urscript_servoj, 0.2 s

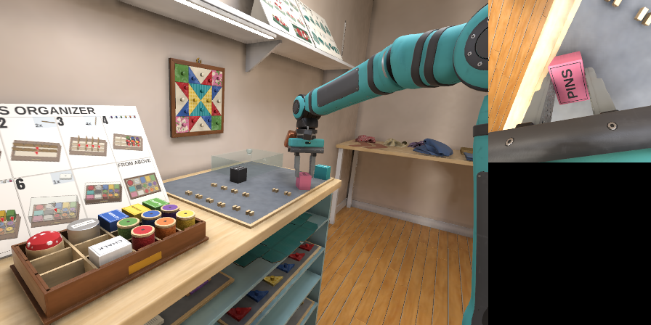R joints 58 6 99 2 82 13, 401 -523 909, -4 11 -99, 95 33 0, 38. Camera 365 355 1136, 27 -94 -22, -96 -28 4
servoj([1.0039, 0.1014, 1.7226, 0.0263, 1.4346, 0.2301])
rq_move(168)

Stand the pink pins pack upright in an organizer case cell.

servoj([1.0049, 0.0961, 1.7018, 0.0265, 1.4602, 0.2295])
rq_move(179)
